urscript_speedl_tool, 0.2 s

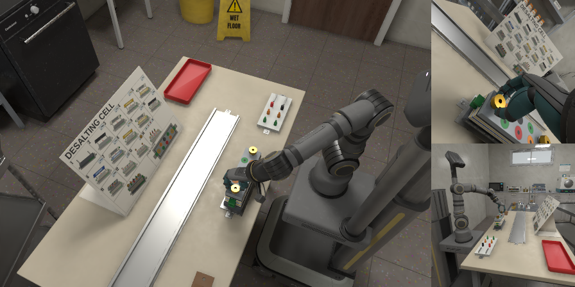R 57 919 508, -1 100 0, -89 -1 47, 17, tips 6 24 103, 20 53 105, 6 53 104. Base. Camera 1033, 0 80 60, 100 0 0

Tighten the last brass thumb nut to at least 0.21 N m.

speedl(in_tool([0.000, 0.000, 0.000, 0.00, 0.00, 0.00]), a=5)
rq_move(250)
set_thumb([-0.034, -0.065, 0.030])
set_index([0.007, 0.034, 0.015])
set_middle([0.005, 0.030, 0.018])
set_base([0.000, 0.000, 0.00])
